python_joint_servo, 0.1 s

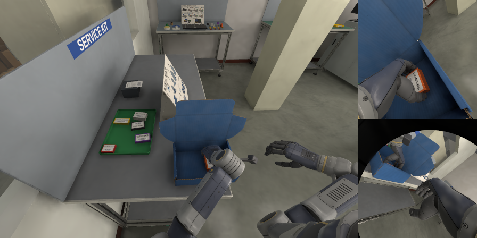R joints 52 26 15 83 65 -115 -88, 401 -414 938, 41 27 -87, 57 67 48, 44, tips 15 18 125, 21 76 126, 4 77 126, -13 77 122, -27 79 109. L joints -77 39 31 71 -46 -79 47, 429 -177 870, 0 0 -100, -100 -2 0, 65, tips 15 -8 125, 21 -88 126, 3 -88 125, -13 -89 122, -27 -86 109. Torso joints 611. Base. Camera 114 -6 1475, 71 -3 -71, -5 -100 0
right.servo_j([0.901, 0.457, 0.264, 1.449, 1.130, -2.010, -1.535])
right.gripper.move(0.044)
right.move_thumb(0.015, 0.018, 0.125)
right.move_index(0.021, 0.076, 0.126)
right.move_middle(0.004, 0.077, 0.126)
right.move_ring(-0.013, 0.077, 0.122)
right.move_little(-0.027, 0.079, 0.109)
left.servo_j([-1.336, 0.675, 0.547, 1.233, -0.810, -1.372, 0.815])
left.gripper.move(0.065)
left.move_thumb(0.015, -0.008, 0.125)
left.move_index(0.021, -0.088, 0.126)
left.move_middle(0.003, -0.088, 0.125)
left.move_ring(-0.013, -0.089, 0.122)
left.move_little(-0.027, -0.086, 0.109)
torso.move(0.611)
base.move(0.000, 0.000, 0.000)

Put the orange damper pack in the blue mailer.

right.move_middle(0.004, 0.076, 0.126)
right.move_ring(-0.013, 0.076, 0.122)
left.servo_j([-1.334, 0.676, 0.547, 1.232, -0.809, -1.372, 0.816])
left.gripper.move(0.067)
left.move_thumb(0.015, -0.006, 0.125)
left.move_index(0.021, -0.089, 0.126)
left.move_middle(0.003, -0.090, 0.125)
left.move_ring(-0.013, -0.091, 0.122)
left.move_little(-0.027, -0.088, 0.109)
